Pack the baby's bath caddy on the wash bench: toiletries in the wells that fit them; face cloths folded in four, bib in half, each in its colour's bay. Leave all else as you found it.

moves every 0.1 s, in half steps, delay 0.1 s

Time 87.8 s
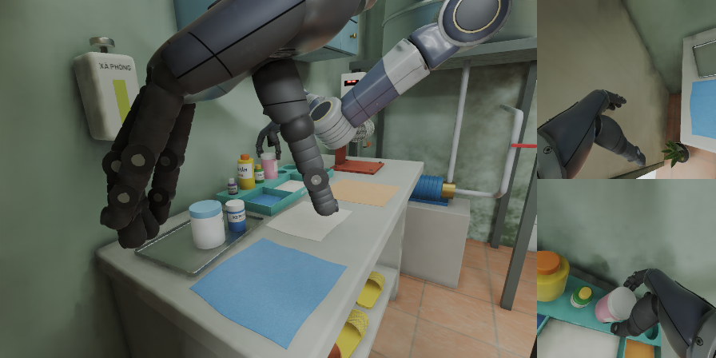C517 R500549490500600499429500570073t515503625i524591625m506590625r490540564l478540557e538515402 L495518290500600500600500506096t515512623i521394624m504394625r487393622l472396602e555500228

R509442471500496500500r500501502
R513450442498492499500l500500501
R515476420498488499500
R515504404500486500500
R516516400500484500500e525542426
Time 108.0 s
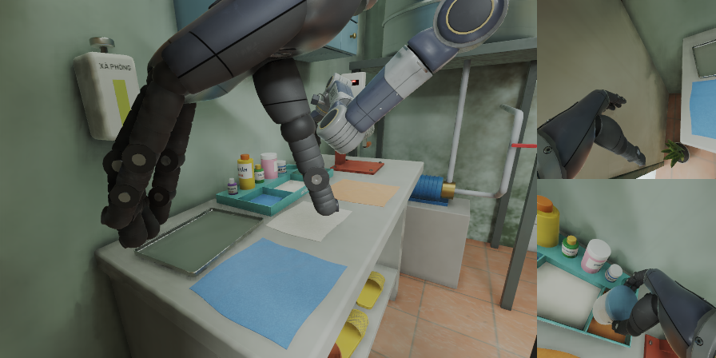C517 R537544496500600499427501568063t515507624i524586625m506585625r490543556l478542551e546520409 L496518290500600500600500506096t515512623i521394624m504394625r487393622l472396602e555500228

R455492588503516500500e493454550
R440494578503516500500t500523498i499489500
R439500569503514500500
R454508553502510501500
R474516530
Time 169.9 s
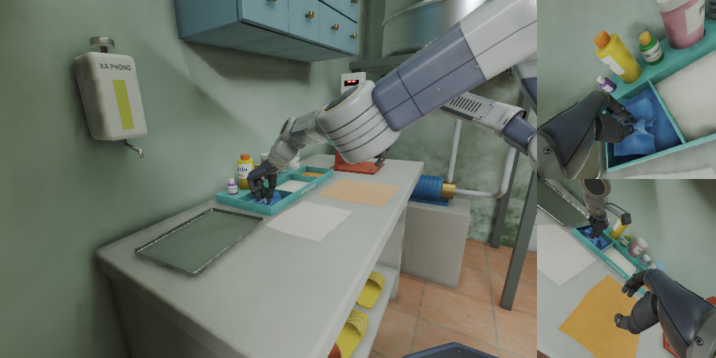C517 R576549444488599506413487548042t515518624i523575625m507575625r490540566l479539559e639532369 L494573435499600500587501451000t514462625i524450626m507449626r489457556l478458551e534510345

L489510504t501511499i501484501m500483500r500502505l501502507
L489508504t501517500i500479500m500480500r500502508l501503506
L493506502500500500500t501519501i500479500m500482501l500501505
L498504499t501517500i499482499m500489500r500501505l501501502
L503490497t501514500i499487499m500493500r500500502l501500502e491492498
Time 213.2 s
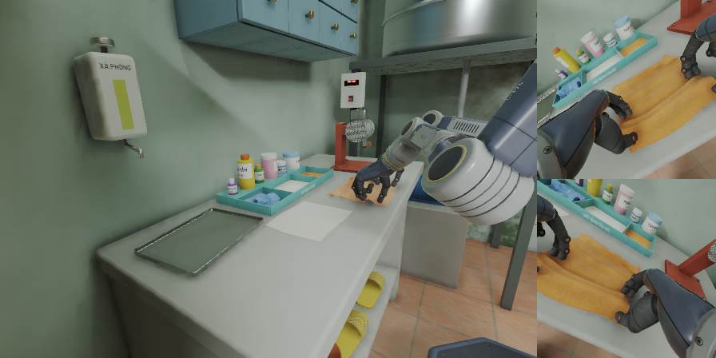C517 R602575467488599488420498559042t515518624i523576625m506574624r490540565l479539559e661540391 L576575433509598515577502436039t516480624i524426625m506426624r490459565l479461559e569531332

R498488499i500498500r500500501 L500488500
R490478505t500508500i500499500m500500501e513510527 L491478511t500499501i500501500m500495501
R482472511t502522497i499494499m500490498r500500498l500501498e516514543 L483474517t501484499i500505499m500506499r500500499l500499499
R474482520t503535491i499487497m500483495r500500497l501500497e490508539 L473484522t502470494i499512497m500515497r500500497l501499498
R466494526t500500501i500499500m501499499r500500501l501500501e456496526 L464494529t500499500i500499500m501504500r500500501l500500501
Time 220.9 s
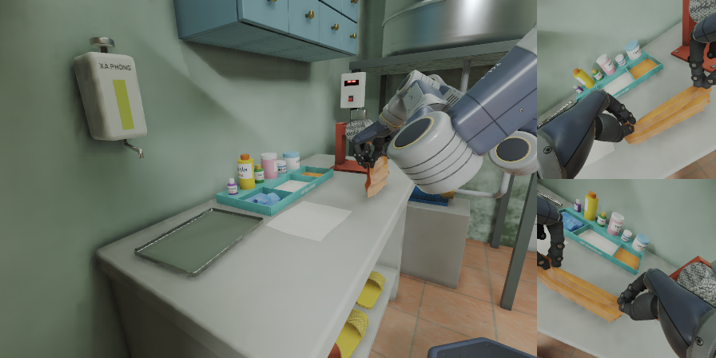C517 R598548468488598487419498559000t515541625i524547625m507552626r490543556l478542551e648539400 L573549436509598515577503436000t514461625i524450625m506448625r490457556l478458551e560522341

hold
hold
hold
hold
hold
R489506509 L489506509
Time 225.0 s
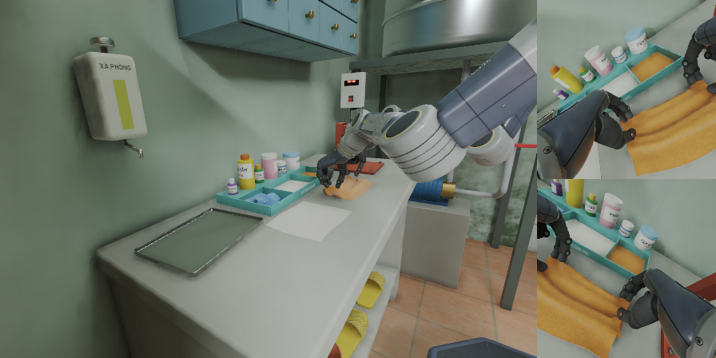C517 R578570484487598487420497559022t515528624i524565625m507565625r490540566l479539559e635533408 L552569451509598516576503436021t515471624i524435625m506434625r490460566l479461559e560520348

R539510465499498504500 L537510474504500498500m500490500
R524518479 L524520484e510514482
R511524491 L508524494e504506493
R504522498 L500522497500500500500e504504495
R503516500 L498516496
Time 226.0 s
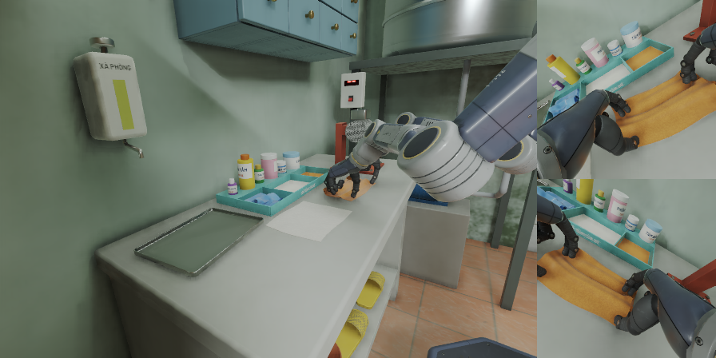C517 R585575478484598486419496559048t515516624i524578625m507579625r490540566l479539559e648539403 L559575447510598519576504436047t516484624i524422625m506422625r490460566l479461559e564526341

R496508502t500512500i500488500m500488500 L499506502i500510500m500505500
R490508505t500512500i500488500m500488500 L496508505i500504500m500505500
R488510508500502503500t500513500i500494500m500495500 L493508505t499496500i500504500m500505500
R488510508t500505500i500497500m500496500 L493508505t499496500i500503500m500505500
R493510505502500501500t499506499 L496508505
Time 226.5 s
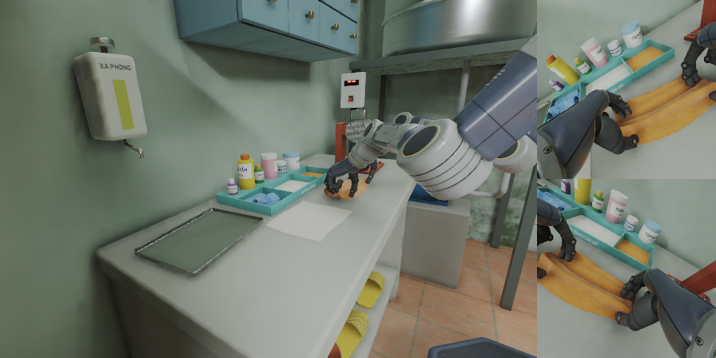C517 R583574479484598486420495559031t515521625i524566625m507567625r490540566l479539559e645538404 L558575447510598519576504436036t516481624i524430625m506430625r490460566l479461559e564525342

R495510503t500512497i499495499m499496499 L497508503t499496500
Rt502529492i498488497m499490496r500500497l500501498 Lt499495500
Rt503537486i498483494m499485494l501500497 Lt499493499i500503500m500503500
Rt502523491i499488496m500489496r500500497l501500497 Lt501477494i499510498m499510497r500500497l500500498
Rt500508497i499494498m500496499r500500497l501501497 Lt502466488i498517495m499516494
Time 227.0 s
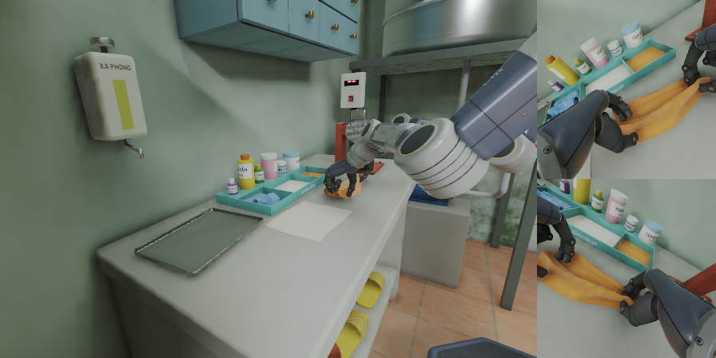C517 R582575480483598486420495559000t517543620i523557623m506556621r490540563l479539557e645538404 L557575448510598519576504436020t516471623i523435625m506436624r490460565l479461559e563525343

Rt500502500i499496500m500499501l501500498 Lt501479493i499512497m499511497r500500497l501500497
Rt499499501i499497500m500500502r500500497l500500498 Lt500497500i500503499m500503500r500500497
Rt499497502i500498500r500500497l500500498 Lt499505503i500501501m500499502r500500497l501499498
Rt499497502l500500498 Lr500500497l500500498
Rt499497501r499501498l500501499 Lt499506502i500500501m501499502r500500497l500500498
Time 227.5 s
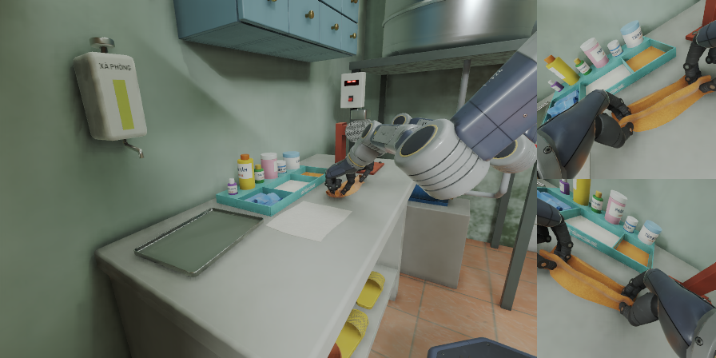C517 R582575480483598487420494559002t516539622i523556624m506556623r491540559l479540553e645538404 L557575448510598519576505436002t517460621i523443624m506444622r490460561l479460555e564525342

Rt499497501i500500501m500502502r499502500 L503502500500500500500t499505502l500500498
Rt499497501l500501501 Lt499505502m500498502r500499498l500499498
Rr500500502l500500502 L503504500t499505502m500498502r500498500l500499500
R501506498r500499503l500499503 Li501500501r500499501l500500501
Rt500498501r500499503 Lt499505502i501499501r500500503l500501502
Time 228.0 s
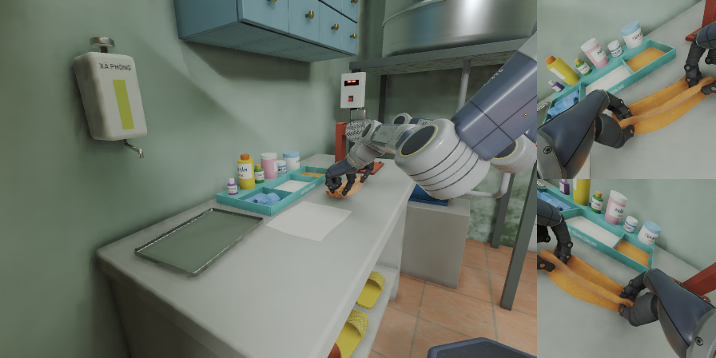C517 R582575480483598487420494559004t516537623i523556625m506556623r490541560l478540554e645538404 L557575448510598519576505436005t516463622i523442624m506444623r490459559l479459553e564525342

Ri501500500m500502502 L504506498l500500502
R507508495t500494501i501505500m500507502r500500502l501500502 L508508494t499508501i500495500m500493502l500500502
R512508492t499486501i501514500m500515502r500500502e505502494 L514508491t499515502i500487501m500485503r500501503l501501503
R518508489498500496500t499481501i500520500m500519502r500500502l500500502 L519508487498500499500t499519502i500483501m500481502r500502503
R519506487t499481501m500518502r500500502l500500502 L520506486t499517501i500487500m500483501r500501503l501501503
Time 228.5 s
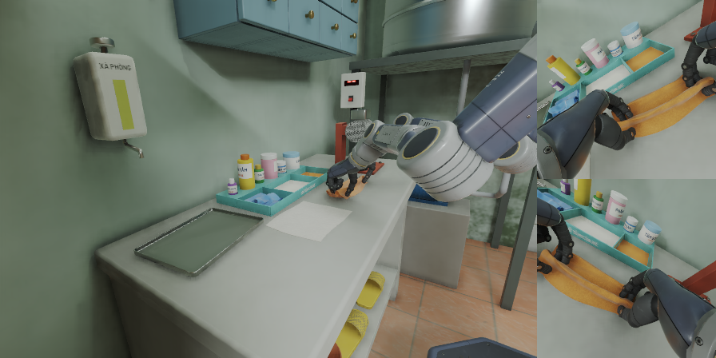C517 R584575478484598487420495559024t516529624i524569625m506568624r490541564l479539558e647539403 L559575447510598519576505436026t516473624i524430626m506433625r491460563l479461557e565526341

R516508488497498497500t499483500m500514501r500500502 L515506486t499515500i500493499m500486500r500500502l500500502
R511510491t499486500m500510500 L512508489t499513500m500491500
Rt498488500 Lt498511500r500499501
R505506497m500504501 L503504497
R504496498t498491500m500501501 L503494497
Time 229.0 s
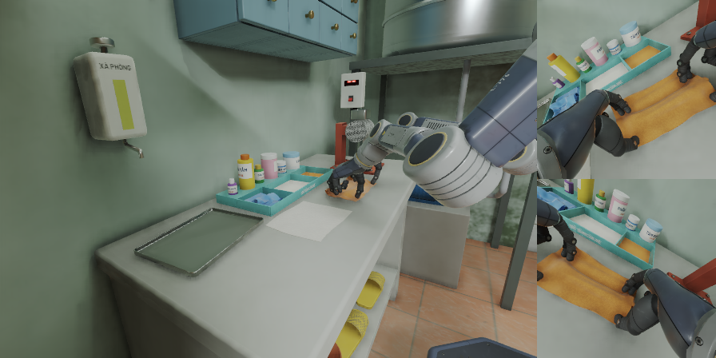C517 R586575477484598485419496559049t515515624i524577625m506582625r490541566l479539559e649540402 L561575445511598519576504436050t516486624i524423625m506418625r491460566l479461559e565527339

R504484498t499503501i500498500 L501482498t499495500i500502500m500501500
R503470500t501516499i499495499m500495499r500500498l500500499 L500466503t501482498i499506499m500506499r499500498l500500498e485484508
R503462500t502528496i499490499m500489498r500500497l500500497 L497460503500500500500t502471495i499512498m500512498r499500497
R501474498t503529493i499488498m500487497r500500497l501500497 L499474502t502472493i499513498m500513497r500500497l501500497
Rt500490501i501506501m500500501r500500502l500500501 Lt499512502i501493501m500498501r500500502l500500502
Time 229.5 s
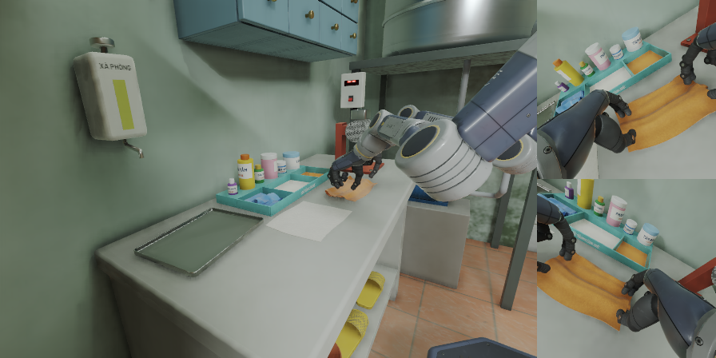C517 R586569477485598485419496559018t516537621i523567624m506572623r490541563l479539557e647539402 L561568445510598518576504436015t516462620i523434623m506429623r490460563l479461557e563525340

Rt499480504m500505502r500500502l500500502 Lr500500502l500500502
Rr500500502 Lr500500502
Rr500500501l501500501 Lm500498501r500500501
Rt500496500i500502500m500502500 L501498496t500504500i500498500m500498500
R500498503504494498500t500489500i500510500m500510500 L495488482499500502500t500511500i500490500m500490500
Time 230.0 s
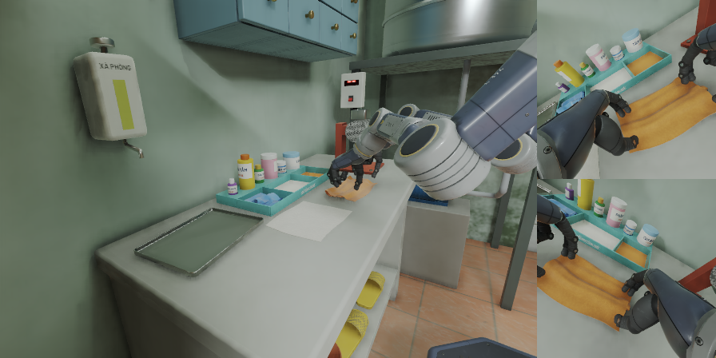C517 R586568477485598485419496559045t515517625i524577626m506577625r490541565l479539559e647539402 L561568445511598518576504436046t515483624i524423625m506422625r490460566l479461559e563525341

R499498507507488495500t500488500i500512500m500512500 L486474467496500502500t500512500i500488500m500488500
R496502510509484492500 L479464455m500491500
R495502512511482494500 L474460448494500500500
R498500511511480494500 L476456442e482486460
R498500511512480492500 L478452441494500500500
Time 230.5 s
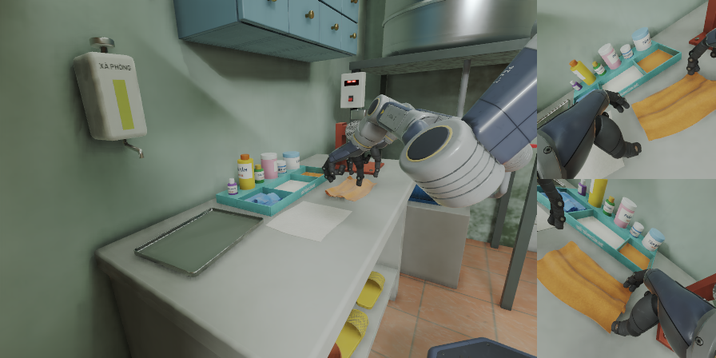C517 R585569480492599492411497545069t515505625i524589626m506589625r490541566l479539559e643538406 L555558432510598515577502436070t515496624i524411625m506411625r490460566l479461559e560523330

R498500514512482492500 L479454442493500502500
R498502514510484495500 L480458447
R499502510507486495500 L482468460496500502500
R499500504505490497500 L487478473496500499500
R500500503 L493488486
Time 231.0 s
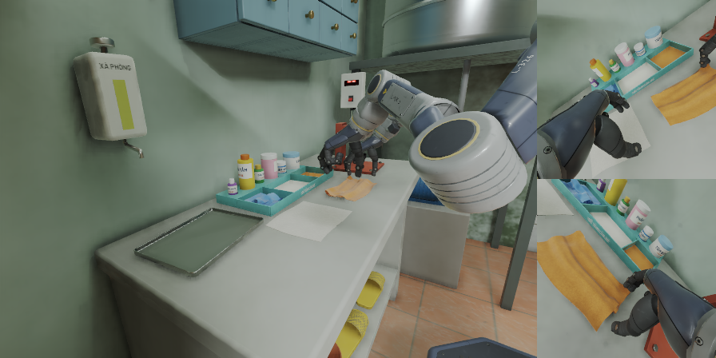C517 R585569483499600499405499532070t515505625i524589626m506589625r490541566l479539559e641537409 L550549420509599511577501436070t515496624i524410625m506411625r490460566l479461559e558521322

hold
hold
hold
R504500493497506503500t500508500i500492500m500492500 L511514515502500501500t500490500i500509500m500508500
R506500487493512505500t500512500i500489500m500488500 L520530531t500486500i500513500m500512500e504506522
R510498485492516506500t500511500i500489500m500488500 L530542542503500500500t500487500i500513500m500512500e508510531
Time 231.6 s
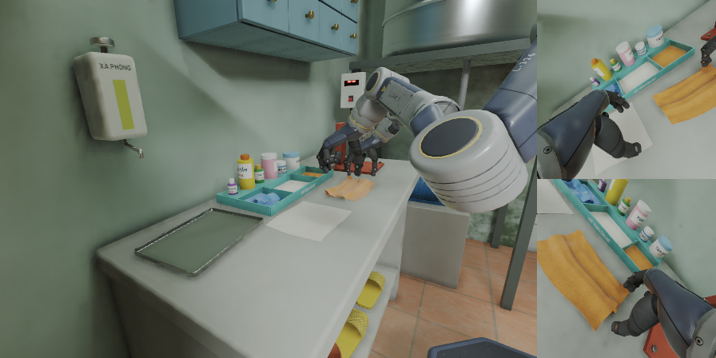C517 R585570483498600499406498533066t515506625i524587626m506587625r490541566l479539559e641537409 L550549421509599511577500436066t515494624i524413625m506412625r490460566l479461559e558521322

R511498481490520505500t500510500i500488500m500488500 L536548550506500500500t500489500i500512500m500512500e514516536
R511500481489520506500t500509500i500495500m500495500 L539546550t500498500i499502500m500502500
R510500480491520508500t500504500i500494500m500495500e517504480 L537542549504500501500t501484497i499508499m500508498r500500498l500500499
R508500478491520508500t500503500i500496500m500497500 L533544550506500500500t500498500i500503500m500504500r500500501l501500500
R508500478489518506500t500503499m500498499 L530544548506500500500t500499500r500500501l500500501
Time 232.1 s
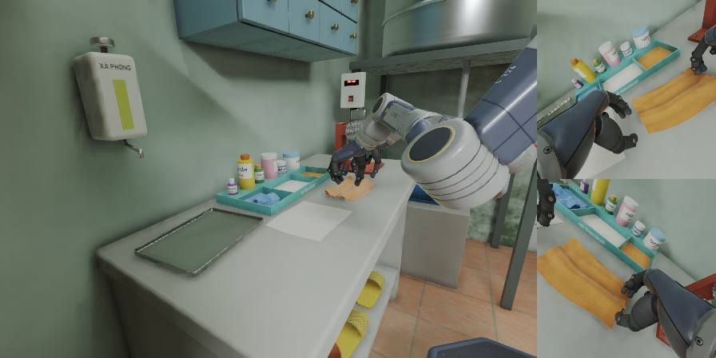C517 R587569477490599491414496551034t515522625i524572626m506571625r490541566l479539559e649539403 L560563436509599514576502436028t515473623i523430625m506429624r490460565l478461559e562525335

R508508485492512503500t501513497i499493498m500493498r500500498l500500499 L522540535t501490498i499506499m500506499r500500499l500500499
R505516491496508502500t500501500i499500500m500499500r500499500l500500501 L513534522t500501500i500500501m500500501r499500500l500500501
R504520495499504502500i500502500m500501501l500500501 L506530508t501493499i500504499m500504499r500500499l501500499
R503520497r500500501 L503524500t499507502i501497501m500497501r500500501l500500501e503504497
R501518498 L501518496e501502496
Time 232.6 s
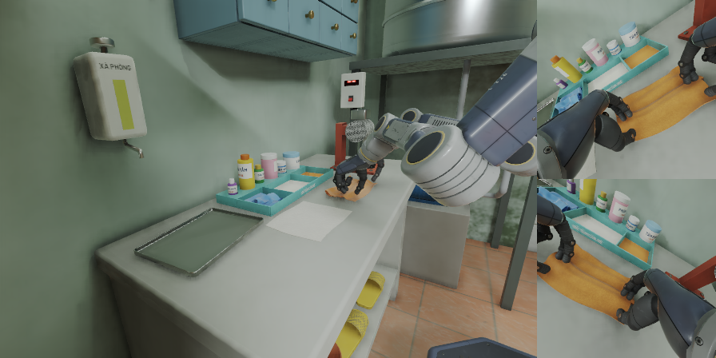C517 R588573475486598487419496559028t515525624i523569625m506569625r490540566l479539560e654541401 L564573443510598516576503436020t516469623i524434625m506434625r490460565l479461559e565527339

R500514500 L501512496e501502496
Li500499500
R501508498 L500508497m500497501l501500500
Lt500503500
Rm500502501 Lt500503500
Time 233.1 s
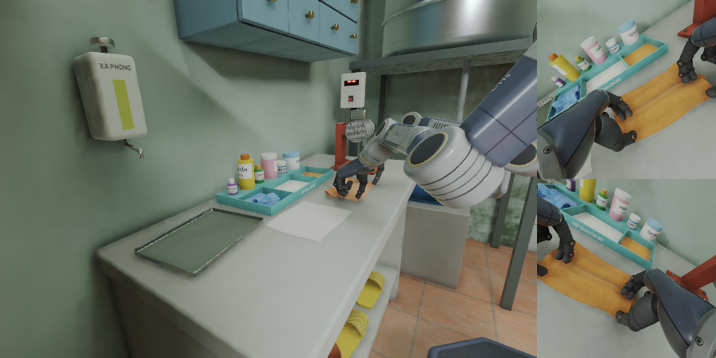C517 R588575475486598487419496559030t515524624i524570625m506568625r490540566l479539560e654541401 L564575443509598517576504436027t515474624i524431626m506432624r490460566l479461560e566527339

Rt500505500i500497500m500497501 L501508498500500500500t500497500i500505500m500502501
R504508498i500496500m500496501 L504506495i500506500m500503501
R508508497500500500500t500505500i500496500 L507506492i500506500m500503501
R510508495t499505500i500496500m500496500 L507506492500500500500t500497500i500506499m500504500
R511508494500500500500i500496500m500496500 L509506492t499497501i500506500m500504501
R509506492t499504500i500496500m500496501 L509506492500500500500i500505500m500504501
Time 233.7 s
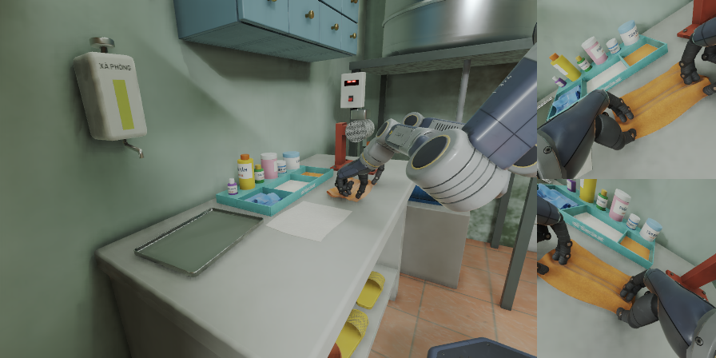C517 R589575474485598488420495559016t516532624i524564625m506562624r490540566l479539560e658542401 L565575442509598518576505435014t516468624i524440625m506437625r490460566l479461560e566528337

R508506494500500500500t499503500i500496500m500497501 L507508492t499497500i500505500m500504500
R507508495t500503500i500495500m500497501 L507508492t500496500i500506500m500505500
R507508495t500503500i500495500m500497501 L509508492t499496500i500506500
R507508495t500503500i500495500m500497501 L508508494i500506500m500503501
R507506495t500503500i500495500m500497501 Lt499497500i499506499m500503501
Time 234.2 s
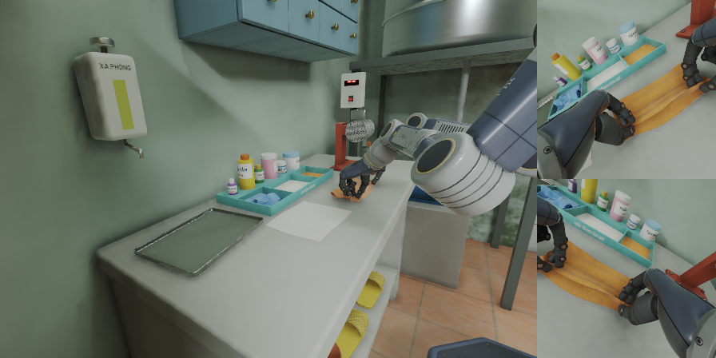C517 R590575473484598488420494559004t515537624i524556625m506556624r490540566l479539560e662543401 L566575441508598518576506435001t516462624i524449626m507444624r490460566l479461560e567529336

Rt500503500i500495500m500497501 L505508497t499496500m500504501
R504508495t500504500i500495500m500497501 L505510497m500499501
Ri500494499m500502501 Lt500495500i500502499
Rt499505500i500494499 Lt500494500
Rt499507500 Lt500494500
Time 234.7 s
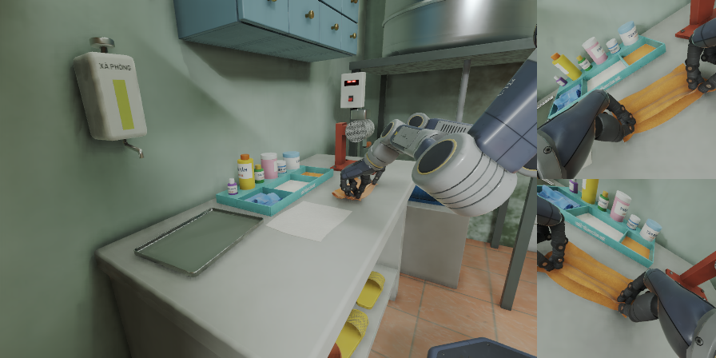C517 R591575472484598489420494559000t516539625i525551626m506554624r490540566l479539560e663543402 L566575440508598518576506435000t515459625i525451625m507445625r490460566l479461560e567529336

Rt499505500i499497499 L503510497i499500500
Rt500510496i497494498m500497499r500500499l500500499 Lt501491496i498504499m499504499r500500499l500500499
R502510501t501519493i495489496m499491497r500500497l500500497 Lt501482493i496510496m499509497r500500497l500500497
Rt502524490i495486494m499488496l501500497 Lt502477491i496513495m499511496
Rr500500497 Lr500500497l501500497
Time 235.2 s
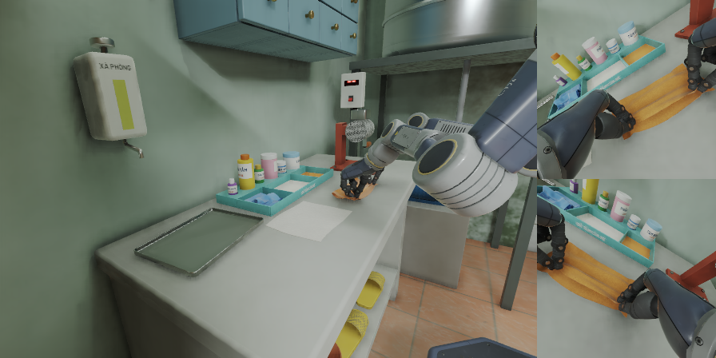C517 R591575472484598488420494559000t515541625i524550626m506553624r490540564l479539558e663543401 L567575440508598518576506435000t515455625i523453625m506445625r490460564l479461558e567529336

Rr500500497l501501498 Lr500500497
Rl500500498 Lm499511495l501499498
Rr500500497l500500498 Lr500500497l500500498
Rl500500498 Lt503480492l500500498
Rr500501497l500501498 L503510497497498500500r500499497l500500498
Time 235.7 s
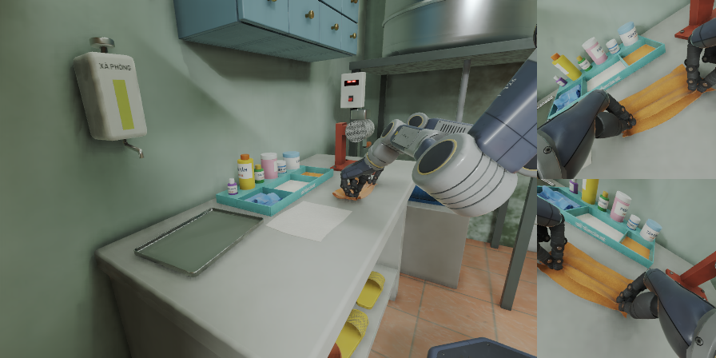C517 R591575472484598488420494559000t515541626i526549625m506553625r490540560l479540555e663543401 L567575440508598519576506435000t514453624i525453625m505447625r490460560l479460554e567529336

Rl500501498 Ll500499498
R504506501r500501498l500501498 L501506496r500499498l500499498
R504500501l500501498 L501500496498500499500r500499498
R504498501r499501499 L501498498l500499499
R503496500 L501496498r499499499
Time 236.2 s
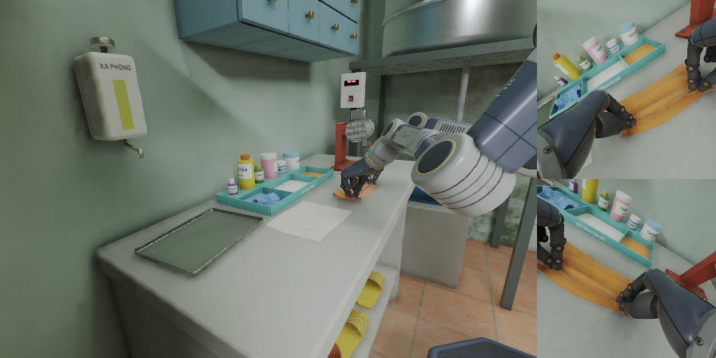C517 R591574472484598488420495559000t515541626i526549625m506553625r490541557l478541551e662543401 L567574440508598518576505436000t514452624i525453625m505447625r490459557l478459551e567529336

Rr500501499 L503496497r499498499
Rr500502499
L501498498m501508496
R501498498
hold
